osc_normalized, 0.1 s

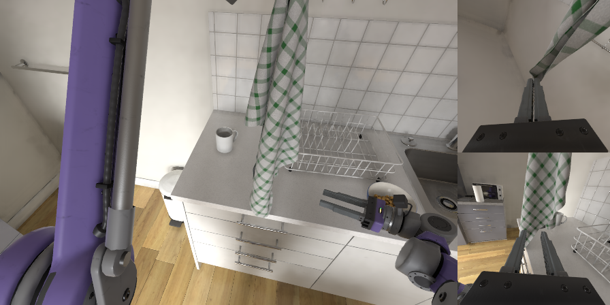R 456 -171 177, 30 94 -14, 95 -31 0, 30. L 523 28 767, 60 -74 30, 74 36 -57, 2. Camera 37 18 707, 71 16 -69, 22 -98 0

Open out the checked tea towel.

[0.000, 0.000, 0.000, 0.000, 0.000, 0.000, 0.24, 0.000, 0.000, 0.000, 0.000, 0.000, 0.000, 1.00]
